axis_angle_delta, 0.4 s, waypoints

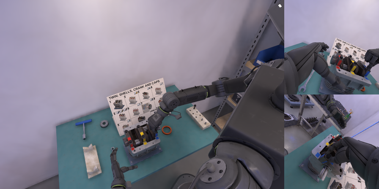R 402 -4 225, 0 0 -100, 30 96 0, 0, tips 5 32 105, 22 47 106, 6 38 58, -9 35 52, -18 34 47. L 416 206 227, 13 -92 -36, -98 -7 -20, 81, tips 12 25 95, 18 -104 95, 3 -104 96, -10 -104 93, -24 -101 75. Base. Camera 138 363 976, 48 -50 -72, -75 -66 -4

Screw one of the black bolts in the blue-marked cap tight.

right position: 0.0 0.0 0.0; thumb: 0.9 0.6 -0.2; index: -0.5 -0.7 -0.3; middle: 0.0 0.0 -0.1; ring: 0.0 -0.1 -0.1; little: 0.0 0.0 0.0
left position: 0.0 0.0 0.0; thumb: 0.1 0.1 -0.1; index: 0.0 0.0 0.0; middle: 0.0 -0.1 0.0; little: 0.0 0.0 0.1
base: 0.0 0.0 0.0
